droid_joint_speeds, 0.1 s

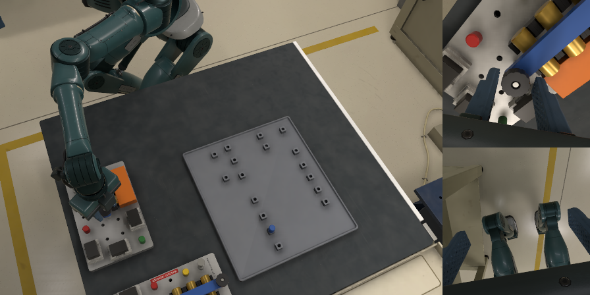R joints 104 15 -70 88 -76 114 -101, 416 -29 229, 0 0 -100, 0 -100 0, 110. L joints 101 12 96 58 76 88 -143, 466 590 75, -1 1 -100, -96 -28 0, 38. Torso joints 164. Base. Camera 516 1039 1034, -35 -37 -86, -77 63 4

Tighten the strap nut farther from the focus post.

[0.00, 0.00, 0.00, 0.00, 0.00, 0.00, 0.00, 0.00, -0.06, 0.01, -0.08, -0.02, 0.09, 0.06, 1.60, 0.66, 0.000, 0.000, 0.000, 0.00]
